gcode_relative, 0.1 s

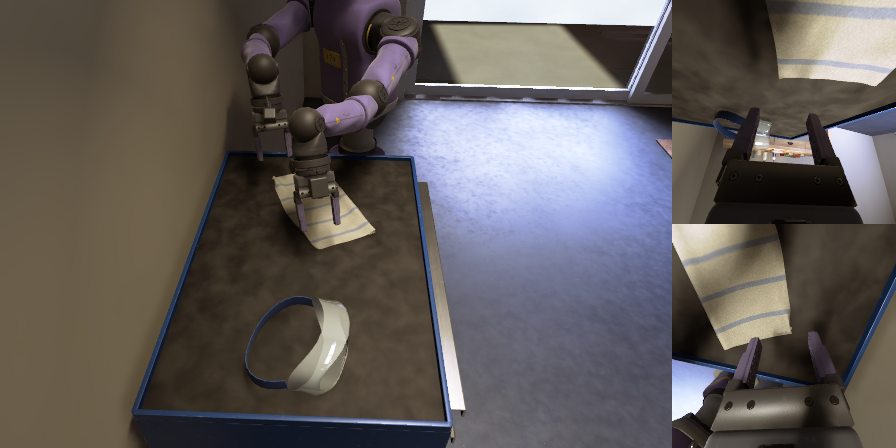R 428 154 1033, 16 32 -93, 90 -43 0, 54. L 504 391 1032, 19 40 -89, -90 43 0, 54. Camera 956 910 1640, -51 -54 -67, -73 68 1

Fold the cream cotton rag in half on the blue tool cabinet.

T1 G91 G1 X-7.5 Y-6.9 Z15.0 A-1.5 B0.8 C-0.1 S67.7
T2 G91 G1 X-10.3 Y-3.9 Z15.7 A-2.6 B1.0 C0.1 S68.0
